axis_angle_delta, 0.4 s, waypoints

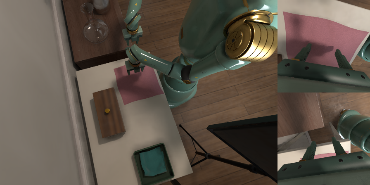R 410 -65 891, 3 1 -100, -95 -32 -3, 50. L 384 121 861, 0 0 -100, -95 -31 0, 76. Base. Camera 351 517 1738, 1 -28 -96, -100 -4 0

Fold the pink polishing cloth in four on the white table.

right position: -0.1 5.8 -1.1; rotation: -0.43 0.86 0.28 1.3
left position: -2.2 6.4 0.4; rotation: -0.87 -0.41 0.28 0.2; gripper: 5.6
base: 0.0 0.0 0.0
